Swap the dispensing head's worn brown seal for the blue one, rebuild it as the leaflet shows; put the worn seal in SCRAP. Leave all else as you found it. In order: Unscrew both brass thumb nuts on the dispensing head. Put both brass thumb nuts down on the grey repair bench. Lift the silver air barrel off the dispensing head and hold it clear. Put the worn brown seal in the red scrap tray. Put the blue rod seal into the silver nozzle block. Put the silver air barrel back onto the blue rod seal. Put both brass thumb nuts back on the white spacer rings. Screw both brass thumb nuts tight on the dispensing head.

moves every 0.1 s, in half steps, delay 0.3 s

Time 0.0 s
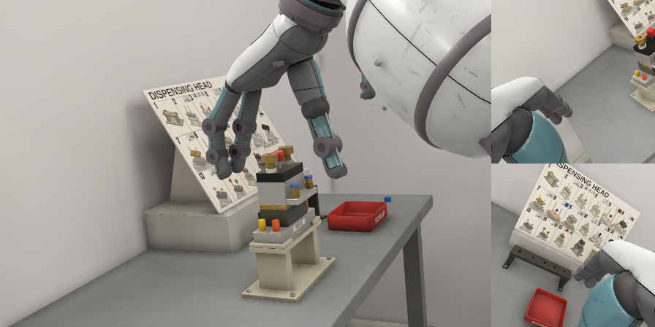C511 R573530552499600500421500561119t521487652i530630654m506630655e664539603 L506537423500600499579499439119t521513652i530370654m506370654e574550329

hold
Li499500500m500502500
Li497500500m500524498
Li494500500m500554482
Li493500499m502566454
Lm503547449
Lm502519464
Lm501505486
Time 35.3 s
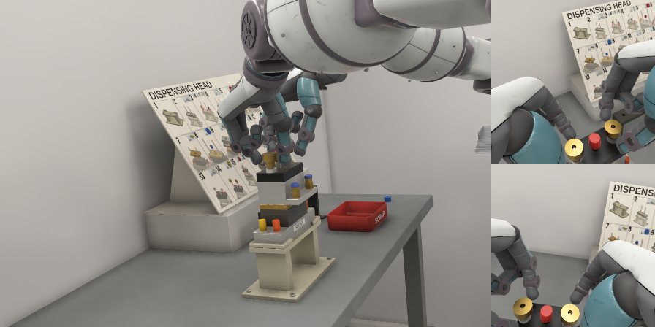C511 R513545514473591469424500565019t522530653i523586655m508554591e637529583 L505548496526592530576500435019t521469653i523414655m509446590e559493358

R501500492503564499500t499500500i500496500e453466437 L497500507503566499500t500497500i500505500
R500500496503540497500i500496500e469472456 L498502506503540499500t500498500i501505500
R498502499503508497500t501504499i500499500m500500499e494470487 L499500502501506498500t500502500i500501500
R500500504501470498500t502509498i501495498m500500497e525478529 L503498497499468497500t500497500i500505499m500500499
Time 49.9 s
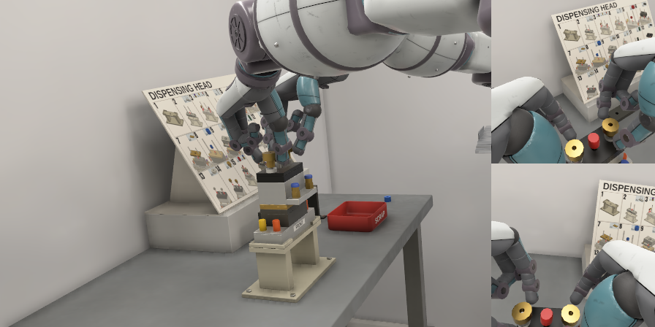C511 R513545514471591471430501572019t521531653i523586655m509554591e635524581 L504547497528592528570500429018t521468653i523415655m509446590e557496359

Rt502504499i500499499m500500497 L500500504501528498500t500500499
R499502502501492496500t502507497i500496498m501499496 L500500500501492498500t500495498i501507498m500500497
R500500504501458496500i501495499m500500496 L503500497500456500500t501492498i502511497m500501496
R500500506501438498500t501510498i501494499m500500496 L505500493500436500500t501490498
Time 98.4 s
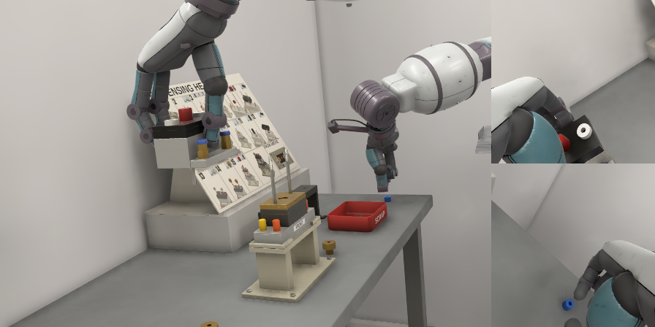C511 R575595610506600497535500594015t524533633i526583635m509554593e672518606 L478529448500600500588500453044t521475653i529411654m506410654e571488344

hold
hold
hold
R502500501
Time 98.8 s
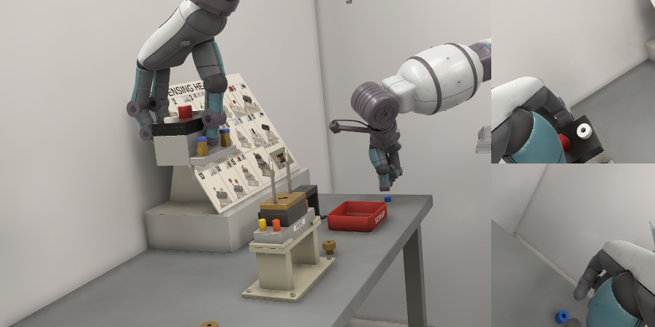C511 R577596614507600497539500592015t524533633i526583635m509554593e674519607 L478529448500600500588500453044t521475653i529411654m506410654e571488344

hold
hold
hold
R500502500
R500506500
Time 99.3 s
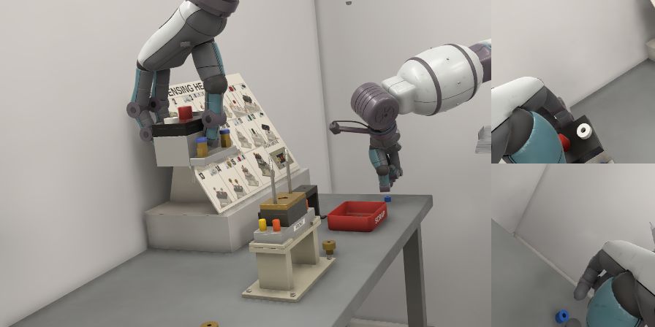C511 R577596614507600497539500592015t524533633i526583635m509554593e674519607 L478529448500600500588500453044t521475653i529411654m506410654e571488344

R500510500
R500510500
R500510500
R500508500
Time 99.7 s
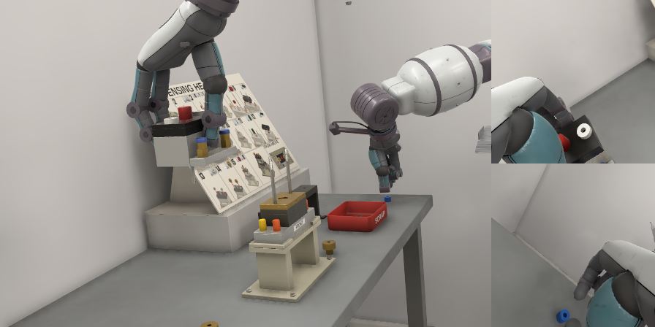C511 R577597614507600497539500592015t524533633i526583635m509554593e673520607 L478529448500600500588500453044t521475653i529411654m506410654e571488344

R500508500
R499508502
R502508501
R502508501
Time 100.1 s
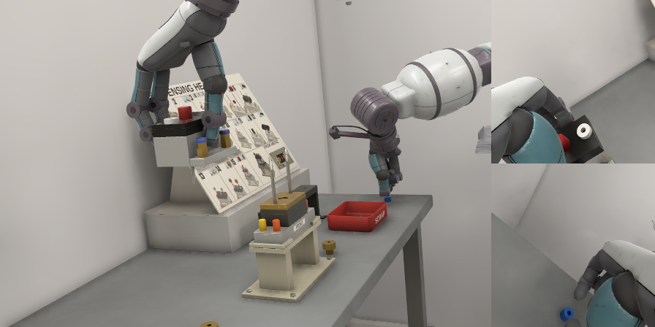C511 R577599614507600497539500592015t524533633i526583635m509554593e673521607 L478529448500600500588500453044t521475653i529411654m506410654e571488344

R502506501
R500506500
R500508500
R500508500
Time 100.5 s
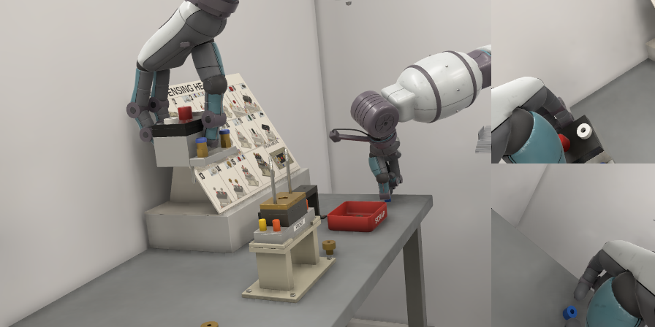C511 R577601614507600497539500592015t524533633i526583635m509554593e673522607 L478529448500600500588500453044t521475653i529411654m506410654e571488344

R503508499
R503508499
R502508501
R500498500
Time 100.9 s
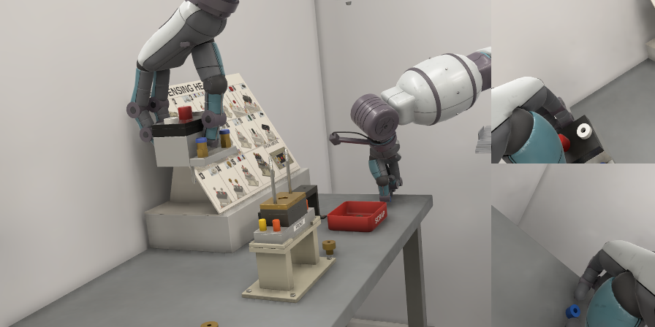C511 R577603614507600497539500592015t524533633i526583635m509554593e672523607 L478529448500600500588500453044t521475653i529411654m506410654e571488344

hold
Ri499501500
hold
hold
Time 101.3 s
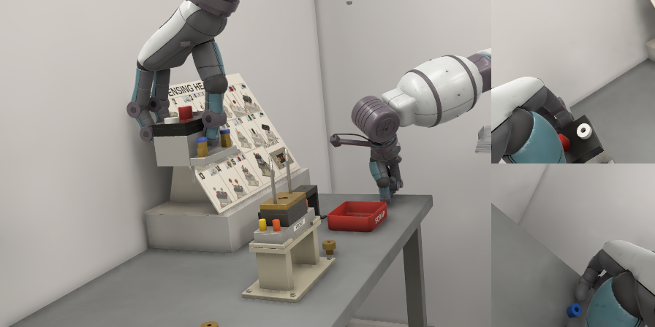C511 R577604614507600497539500592015t524533633i526583635m509554593e673524607 L478529448500600500588500453044t521475653i529411654m506410654e571488344

hold
R502498501
R502496501t500501500i500498500
Rt500505500i500495500
R500496500
Ri501495500
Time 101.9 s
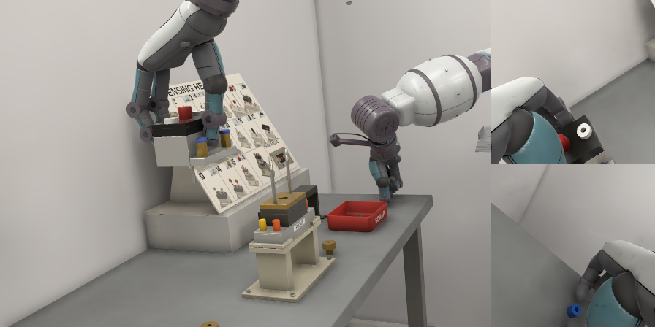C511 R577604614507600497539500592016t524533633i525584635m509554593e673524607 L478529448500600500588500453044t521475653i529411654m506410654e571488344

Ri501495500
Ri501495500
Rt500501500i500495500
Rt500503500i500495500
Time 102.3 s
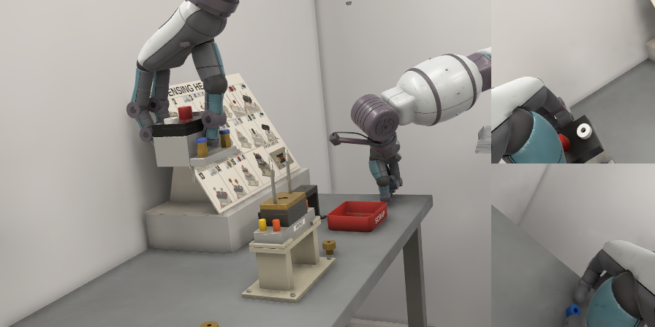C511 R577603614507600497539500592009t524538633i526579635m509554593e673523607 L478529448500600500588500453044t521475653i529411654m506410654e571488344

Rt500504500i500495500
Rt500499500i500499500
Rt500501499i500499499m500500499
Rt501503498i501497498m500499496
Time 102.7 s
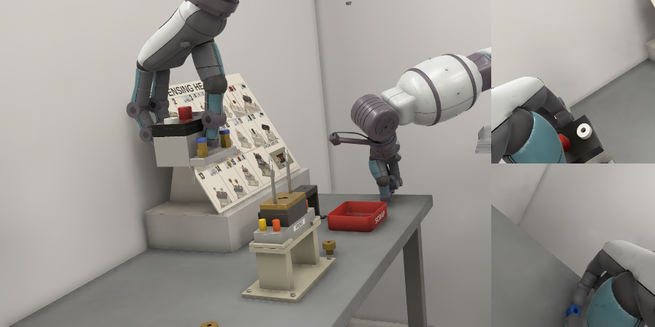C511 R577603614507600497539500592004t524539633i527573635m509554593e673523607 L478529448500600500588500453044t521475653i529411654m506410654e571488344

hold
R503496499t500504499m500500496
R503492499i500497499m500500496
R500488500m500500496
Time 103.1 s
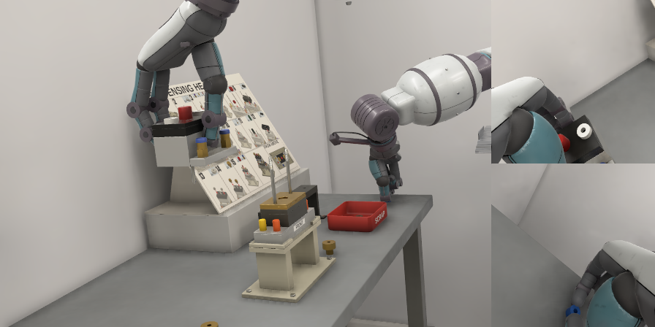C511 R577603614507600497539500592003t524540633i527571635m509554591e673523607 L478529448500600500588500453044t521475653i529411654m506410654e571488344

R500488500i500496499m500500496
Rm500500496
hold
Rt501504499m500501498
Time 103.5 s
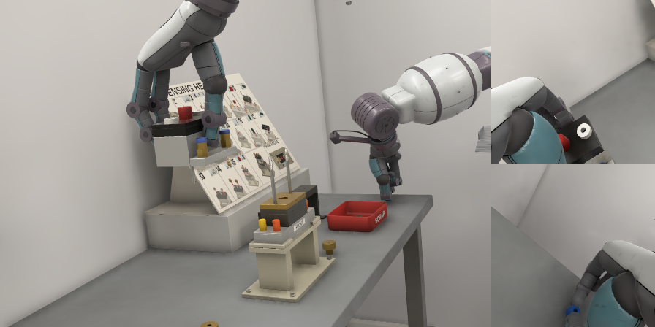C511 R577602614507600497539500592002t524541633i527571635m509554586e673523607 L478529448500600500588500453044t521475653i529411654m506410654e571488344

hold
R502496501
R502482501
R499466497
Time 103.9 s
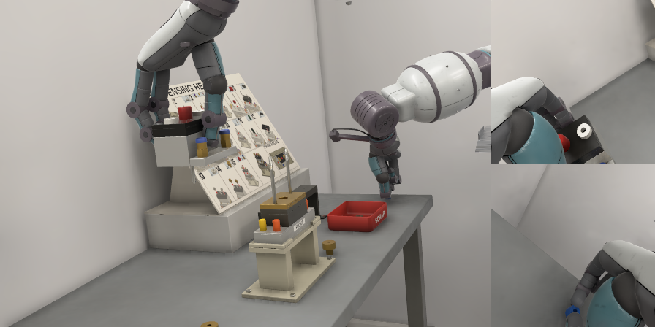C511 R577601614507600497539500592002t524540633i527571636m509554582e673522607 L478529448500600500588500453044t521475653i529411654m506410654e571488344

R488450481499492502500
R477442459500482500500e491462490
R465436440500472500500
R457432428500468500500
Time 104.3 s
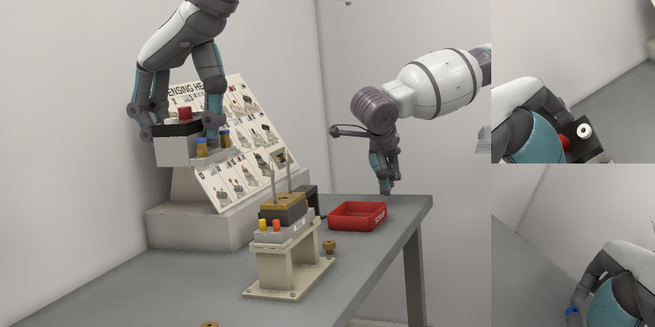C511 R577598614507600497539500592002t524541633i527571636m509555581e673521607 L478529448500600500588500453044t521475653i529411654m506410654e571488344

R456434424500468500500e473462481 Le502500501
R454432423500468500500t500504499i501496498m500500499e469456475
R454430423500470500500
R454430423499470502500
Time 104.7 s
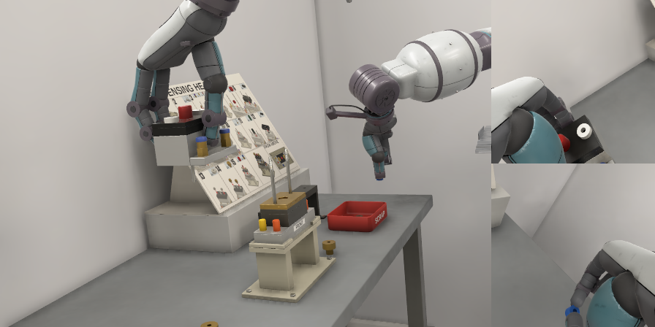C511 R570584602507600499522500597001t524541633i527570636m509555581e670514605 L478529448500600500588500453044t521475653i529411654m506410654e571487344

R454432423497470501500e466462470
R453434420498472499500
R451434420500472500500
R451436420499470502500e464468465
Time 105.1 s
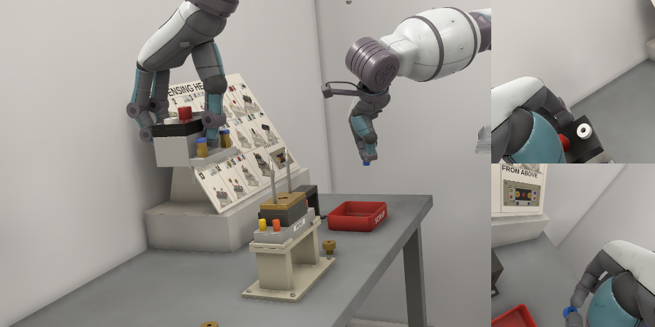C511 R560570586507600501500499600001t524541634i527570636m509555581e664506599 L478529448500600500588500453044t521475653i529411654m506410654e571487344

R451440420499470502500e465468463
R449442419499472502500e462470460
R448446416500470500500e459474457
R447448414498470499500e461474455
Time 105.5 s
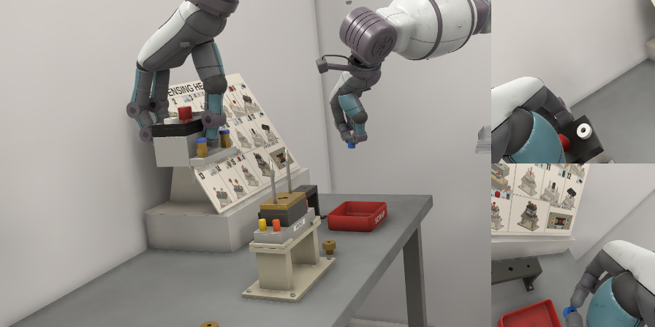C511 R550556569507600502478500598001t524541634i527570636m509555581e656498592 L478529448500600500588500453044t521475653i529411654m506410654e571487344

R447454414497468501500e459480455
R443458412499468502500e460482453
R444468410499466502500e456494453
R441476407499466502500e456496451
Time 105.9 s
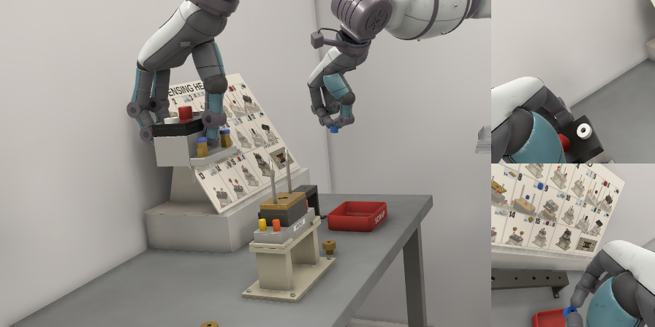C511 R539545551507600503458500591001t524541634i527570636m509555581e647492582 L478529448500600500588500453044t521475653i529411654m506410654e571487344

R440490409499464502500e455502451
R439502408499464502500e456508451
R439518413499462502500e456524458
R441532418499462502500e460532464
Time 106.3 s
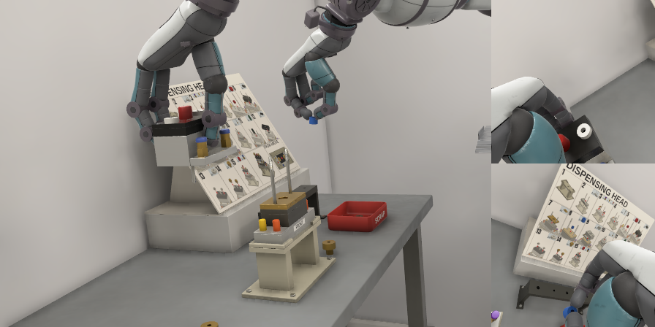C511 R527538532506600505437500578001t524541634i527570636m509555581e638489572 L478529448500600500588500453044t521475653i529411654m506410654e571487344

R450544430499468504500e463534469
R460550446499474504500e475534482
R479552471499484502500e485532494
R495552492e495528507
